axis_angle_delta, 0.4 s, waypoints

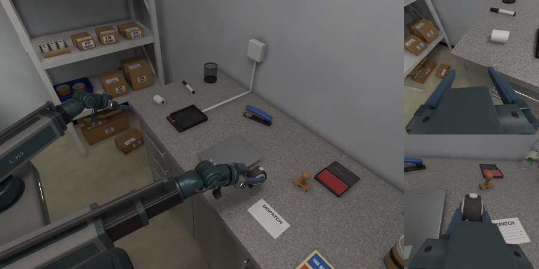R 803 -239 81, 84 -13 -53, -15 -99 0, 32. L 568 469 54, 67 38 -64, 50 -87 0, 80. Camera 355 -532 758, 41 59 -69, 82 -57 0

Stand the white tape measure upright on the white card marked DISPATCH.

right position: -2.6 -9.2 -1.8; rotation: 0.11 0.75 -0.65 6.9; gripper: 0.0
left position: 0.0 -0.1 0.0; rotation: -0.78 0.53 -0.34 0.5
